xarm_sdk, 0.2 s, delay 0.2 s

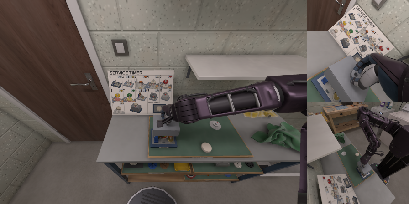R 414 27 183, 0 0 -100, 88 48 0, 19, tips 13 23 104, 20 55 105, 5 56 105, -8 36 47, -18 35 43. Base. Camera 131 19 574, 70 17 -70, 23 -97 0
arm.set_servo_cartesian([414.4, 27.4, 183.0, 179.9, 0.2, 118.6])
arm.set_gripper_position(203)
arm.move_thumb(13.1, 23.3, 104.1)
arm.move_index(19.7, 54.8, 105.3)
arm.move_middle(4.7, 55.6, 104.8)
arm.move_ring(-8.2, 35.5, 47.2)
arm.move_little(-18.2, 34.6, 42.9)
base.move(0.0, 0.0, 0.0)

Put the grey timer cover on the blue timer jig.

arm.set_servo_cartesian([411.1, 31.5, 159.9, 179.8, 0.0, 118.7])
arm.set_gripper_position(47)
arm.move_thumb(16.7, 54.0, 90.5)
arm.move_index(17.3, 38.1, 99.3)
arm.move_middle(5.0, 40.6, 98.7)
arm.move_ring(-8.3, 35.3, 47.4)
arm.move_little(-17.9, 34.7, 42.9)
